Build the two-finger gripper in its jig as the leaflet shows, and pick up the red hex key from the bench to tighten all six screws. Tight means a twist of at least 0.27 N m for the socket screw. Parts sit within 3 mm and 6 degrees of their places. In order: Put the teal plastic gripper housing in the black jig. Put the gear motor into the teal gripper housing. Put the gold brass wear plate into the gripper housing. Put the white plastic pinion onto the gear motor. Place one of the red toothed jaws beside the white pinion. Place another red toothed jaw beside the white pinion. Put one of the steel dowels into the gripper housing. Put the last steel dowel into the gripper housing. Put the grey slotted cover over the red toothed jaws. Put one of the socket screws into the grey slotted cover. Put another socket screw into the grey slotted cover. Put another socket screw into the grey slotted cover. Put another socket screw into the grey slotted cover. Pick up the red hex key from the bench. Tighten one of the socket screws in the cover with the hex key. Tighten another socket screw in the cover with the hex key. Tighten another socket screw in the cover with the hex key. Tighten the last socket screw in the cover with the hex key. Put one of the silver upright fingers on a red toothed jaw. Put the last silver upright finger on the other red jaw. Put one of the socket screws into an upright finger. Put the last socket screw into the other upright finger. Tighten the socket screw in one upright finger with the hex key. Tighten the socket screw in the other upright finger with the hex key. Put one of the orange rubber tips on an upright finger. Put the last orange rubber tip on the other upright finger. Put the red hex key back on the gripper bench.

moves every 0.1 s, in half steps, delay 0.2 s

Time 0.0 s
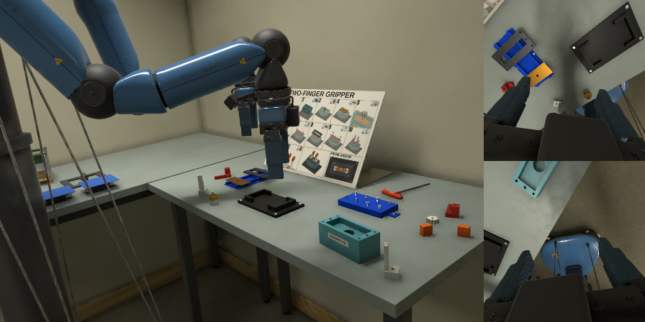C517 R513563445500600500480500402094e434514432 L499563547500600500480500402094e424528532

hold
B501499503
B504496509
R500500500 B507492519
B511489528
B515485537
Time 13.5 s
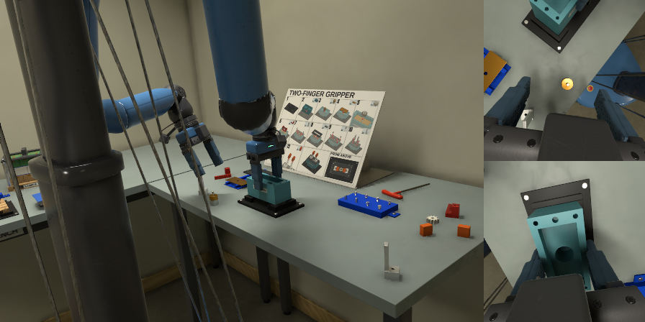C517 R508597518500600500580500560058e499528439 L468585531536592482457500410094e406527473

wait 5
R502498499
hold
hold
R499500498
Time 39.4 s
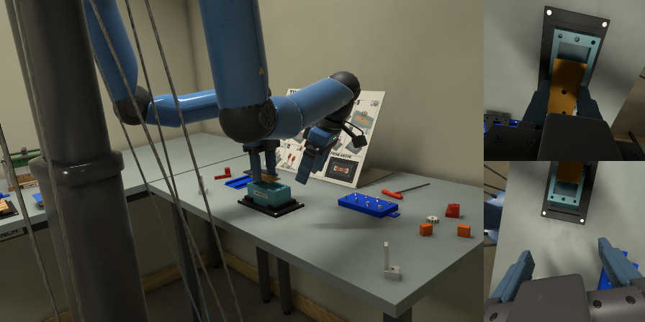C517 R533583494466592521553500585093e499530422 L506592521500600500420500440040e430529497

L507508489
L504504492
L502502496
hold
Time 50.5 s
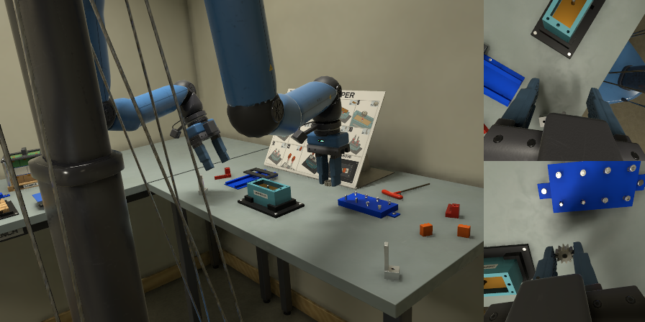C517 R542591499501600500567499426027e502529430 L474584538534591479447500415070e411529482

R424494543500506503500
R425494541501506502500
R431494539501508502500
R439496536501506502500
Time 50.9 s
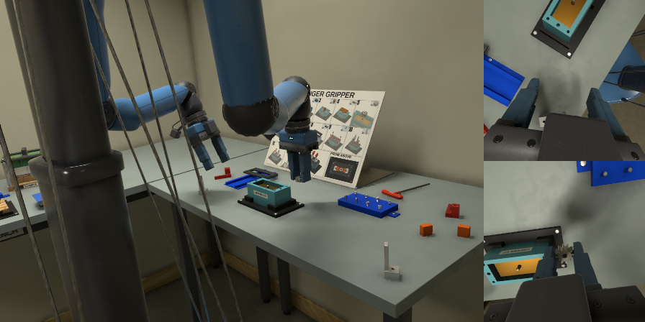C517 R525590508500600500563500422027e501529432 L474584538534591479447500415070e411529482

R451502528500504500500
R463506521
R474508516
R482512510
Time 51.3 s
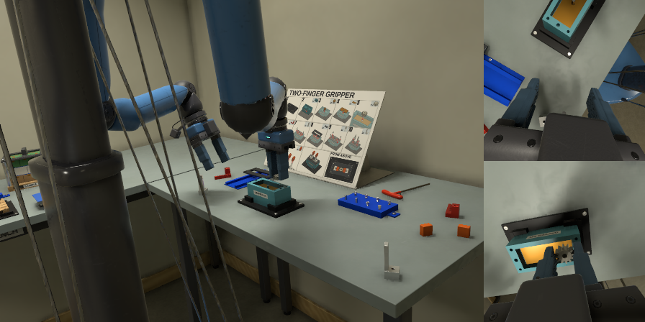C517 R515590514500600499560499420027e500529435 L474584538534591479447500415070e411529482

R484512508
R484512508
R486510509
R491510508
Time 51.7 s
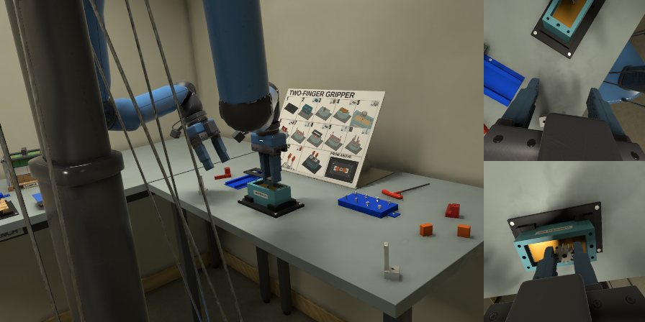C517 R510593517500600500560500420027e499528438 L474584538534591479447500415070e411529482

R492506506
R494504502
hold
hold
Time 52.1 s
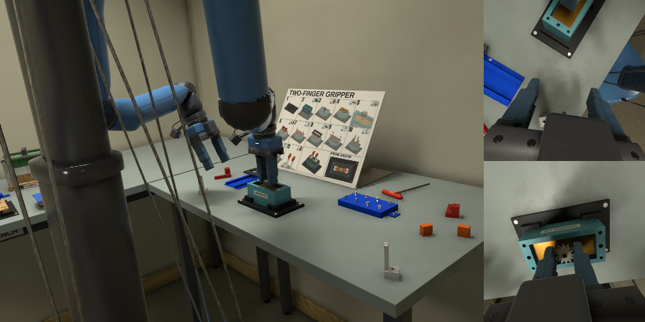C517 R508595518500600500560500420027e499528439 L474584538534591479447500415070e411529482

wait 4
R498500501
hold
R499500498
R499502498
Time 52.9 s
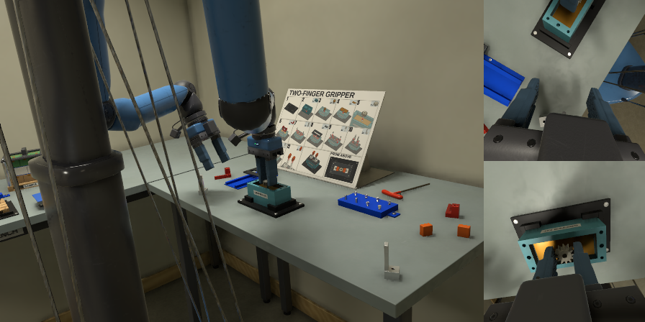C517 R508595518500600500560500420027e499528439 L474584538534591479447500415070e411529482

R500504500
hold
R500502500
R500504500
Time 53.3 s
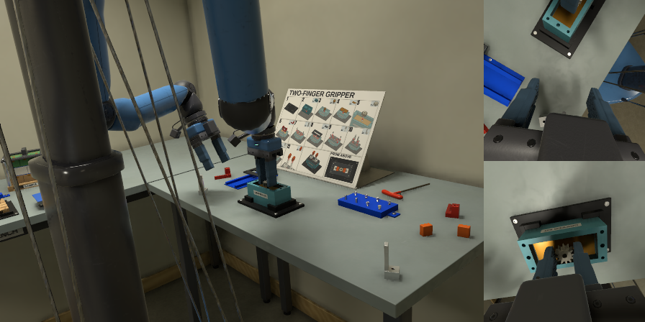C517 R508596518500600500560500420027e499528439 L474584538534591479447500415070e411529482

R500504500
hold
hold
hold
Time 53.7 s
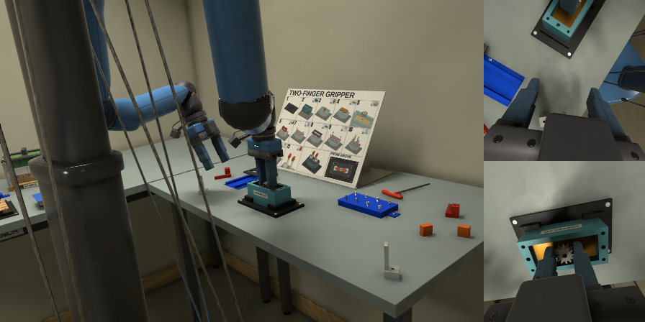C517 R508596518500600500560500420027e499528440 L474584538534591479447500415070e411529482

hold
R499502498
R500504500
R500504500
R500504500
R500504500
R500504500
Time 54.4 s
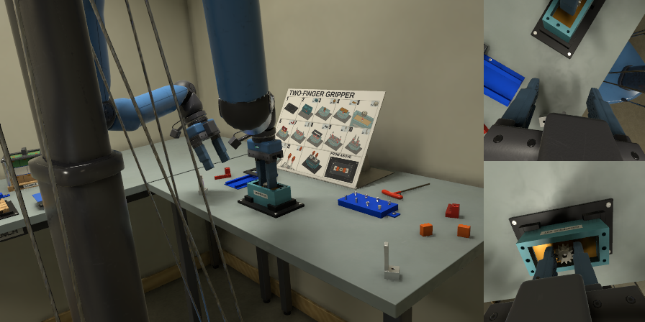C517 R508597518500600500560500420027e499528440 L474584538534591479447500415070e411529482

R500504500
R500504500
hold
R500504500
hold
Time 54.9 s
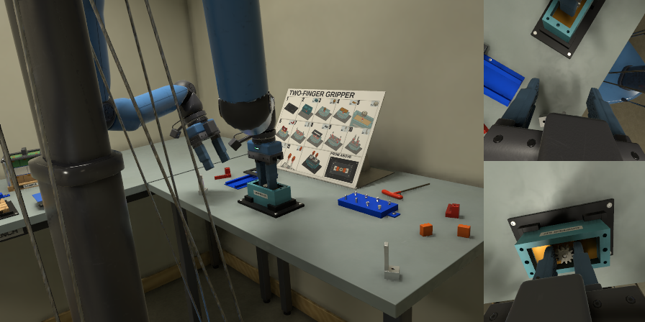C517 R508598518500600500560500420027e499528440 L474584538535591479447500415070e411529482

hold
R500504500500500500490
hold
R500506500
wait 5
R500508500
R500510500
R500512500
hold
R500514500
